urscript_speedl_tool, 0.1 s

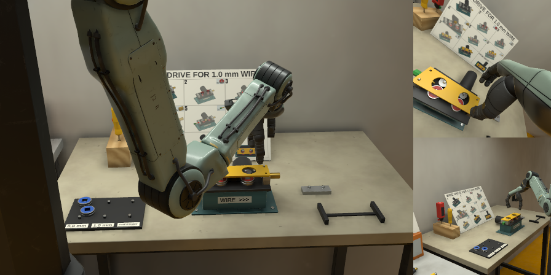R 130 543 1111, 4 100 1, -1 -1 100, 73, tips 20 10 149, 31 102 150, 9 102 150, -13 48 80. Base. Camera 699, 0 42 91, 100 1 0

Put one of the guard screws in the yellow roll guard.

speedl(in_tool([0.000, 0.000, 0.000, 0.00, 0.00, 0.00]), a=5)
rq_move(93)
set_thumb([0.000, -0.045, 0.005])
set_index([-0.025, 0.062, 0.005])
set_middle([-0.010, -0.116, -0.065])
set_ring([0.000, 0.000, 0.000])
set_base([0.000, 0.000, 0.00])
